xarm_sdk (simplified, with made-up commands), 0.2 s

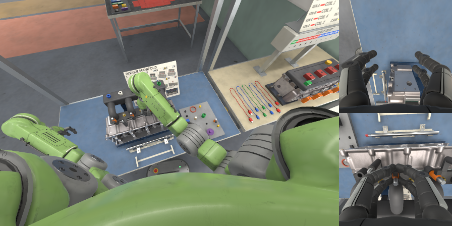R 441 63 280, 1 0 -100, -16 99 0, 0, tips 18 -6 146, 18 7 146, -18 13 146, -18 -13 147. L 335 518 237, 0 -1 -100, 98 18 0, 84, tips 18 50 146, 18 -50 147, -18 -50 147, -18 50 147. Base. Camera 94 -7 917, 45 -7 -89, -14 -99 0
right.set_servo_cartesian([440.7, 62.5, 279.6, -179.8, 0.3, -170.6])
right.set_gripper_position(0)
right.move_thumb(18.4, -5.7, 146.1)
right.move_index(18.4, 7.2, 146.2)
right.move_middle(-18.4, 12.7, 146.1)
right.move_ring(-18.4, -12.6, 146.6)
left.set_servo_cartesian([335.1, 517.8, 236.5, -180.0, 0.4, 100.7])
left.set_gripper_position(565)
left.move_thumb(18.4, 50.2, 146.3)
left.move_index(18.4, -49.7, 146.9)
left.move_middle(-18.4, -49.8, 146.9)
left.move_ring(-18.4, 50.4, 146.7)
base.move(0.0, 0.0, 0.0)

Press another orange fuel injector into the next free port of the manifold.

right.set_servo_cartesian([440.8, 62.7, 281.7, -179.8, 0.0, -170.6])
right.move_thumb(18.4, -3.5, 145.1)
right.move_index(18.4, 4.0, 144.3)
right.move_middle(-18.4, 7.0, 144.4)
right.move_ring(-18.4, -6.3, 144.8)
left.set_servo_cartesian([335.3, 517.7, 236.7, -180.0, 0.3, 100.6])
left.set_gripper_position(569)
left.move_thumb(18.4, 50.0, 146.3)
left.move_index(18.4, -50.0, 146.9)
left.move_middle(-18.4, -50.1, 146.9)
left.move_ring(-18.4, 50.5, 146.7)
base.move(-0.2, 0.0, 0.0)
